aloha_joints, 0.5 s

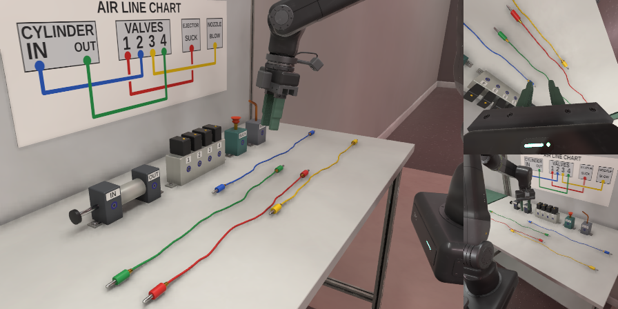R joints 1 24 91 6 58 -37, 521 -49 177, 13 9 -99, -55 84 1, 32. Torso joints 459. Camera 423 852 419, 19 -92 -33, -98 -20 0
[0.011, 0.420, 1.587, 0.112, 1.006, -0.643, 0.29, 0.459]

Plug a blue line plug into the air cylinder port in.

[0.064, 0.620, 1.488, 0.291, 0.903, -1.159, 0.29, 0.459]
